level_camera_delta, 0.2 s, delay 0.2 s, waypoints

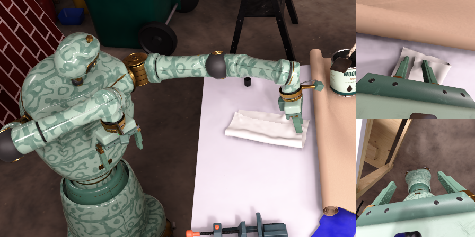R -315 1132 1146, 0 100 0, -78 0 -62, 110. L 231 1220 1296, 18 98 -7, -20 -3 -98, 34. Camera 2188, -9 66 75, 99 13 0

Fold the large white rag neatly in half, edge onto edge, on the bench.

R500500500500500500500 L501503501500500499498
